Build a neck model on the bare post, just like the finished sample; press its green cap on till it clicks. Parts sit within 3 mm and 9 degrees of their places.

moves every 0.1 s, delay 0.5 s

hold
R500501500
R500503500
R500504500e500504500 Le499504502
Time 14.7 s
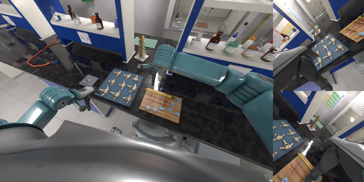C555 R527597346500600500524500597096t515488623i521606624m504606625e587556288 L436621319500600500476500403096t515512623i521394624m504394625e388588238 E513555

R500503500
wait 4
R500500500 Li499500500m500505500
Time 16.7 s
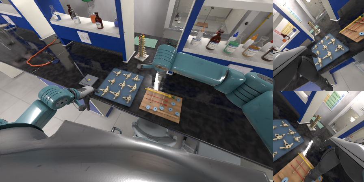C555 R527597346500600500524500597096t515488623i521606624m504606625e587556288 L436620319500600500476500403072t515512623i515395624m506456574e388588238 E513555

hold
Rm500498493
Rm500499495
hold
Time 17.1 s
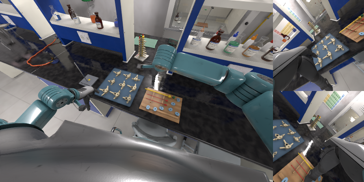C555 R527597345500600500524500597074t515488623i516605624m505548593e587556288 L436620319500600500476500403072t515512623i515395624m506456574e388588238 E513555

R499501499500500501500
R496502498499501504500
R493504496497502508500e502501499
R489505494495502511500e504501498
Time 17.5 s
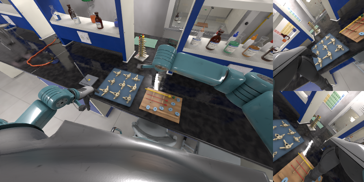C555 R527597346500600500524500597072t515488623i516605624m506543576e587556288 L436620319500600500476500403072t515512623i515395624m506456574e388588238 E513555

R485505492493503515500e505502497
R481505489491505520500e506504496
R478504487489507524500e508505495
R475500485487509528500e509505494
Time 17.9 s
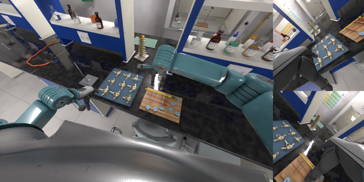C555 R525598344494600498525504597072t515488623i516605624m506543574e587557288 L436620319500600500476500403072t515512623i515395624m506456574e388588238 E513555

R472495484484512531500e509506494
R471489483481514534500e510506493
R471482484477516537500e511507492
R474473488474519540500e512507490
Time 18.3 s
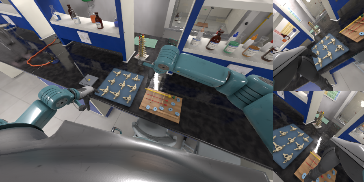C555 R516600340466593487528523593072t515488623i516606624m506543574e589558287 L436620319500600500476500403072t515512623i515395624m506456574e388588238 E513555

R478465493470522541500e512508490
R484458499466524543500e513507489
R492453506462526544500e513508488
R504450515459527545500e513508487
